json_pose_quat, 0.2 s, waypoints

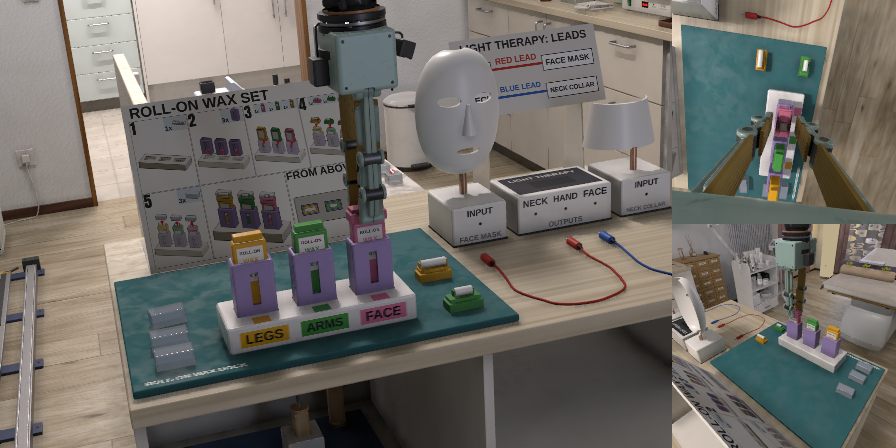R 794 -476 184, 0 0 -100, 0 -100 0, 43. Camera 445 -1718 609, 22 92 -33, 96 -27 -8
{"arm": {"position": [0.794, -0.476, 0.184], "rotation": [0.001, -1.000, -0.002, 0.001], "gripper": 0.043}}

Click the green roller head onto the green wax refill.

{"arm": {"position": [0.814, -0.481, 0.228], "rotation": [0.000, -1.000, 0.002, -0.002]}}
